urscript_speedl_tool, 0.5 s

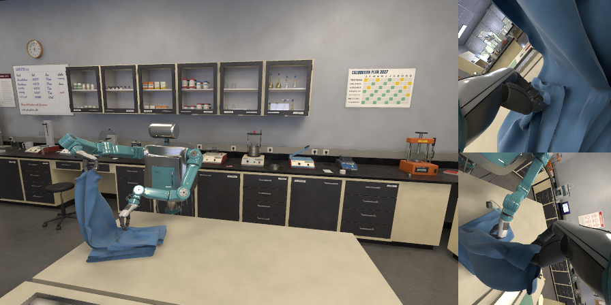R -761 339 1140, 15 90 -41, 96 -4 26, 1, tips 15 36 125, 22 51 126, 5 53 127. L -605 673 1169, 2 99 -12, 25 12 96, 0, tips 15 -36 126, 22 -49 125, 8 -50 127. Base. Camera 778, 0 18 98, 100 -1 0

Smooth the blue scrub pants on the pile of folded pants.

speedl(in_tool([0.000, 0.000, 0.000, 0.00, 0.00, 0.00]), a=5) # right
rq_move(255) # right
set_thumb([0.000, 0.000, 0.000]) # right
set_index([0.000, 0.000, 0.000]) # right
set_middle([0.000, 0.000, 0.000]) # right
speedl(in_tool([0.032, 0.009, 0.016, -0.03, -0.11, -0.28]), a=5) # left
rq_move(255) # left
set_thumb([0.000, 0.000, 0.000]) # left
set_index([0.000, 0.000, 0.000]) # left
set_middle([0.000, 0.000, 0.000]) # left
set_base([0.000, 0.000, 0.000])
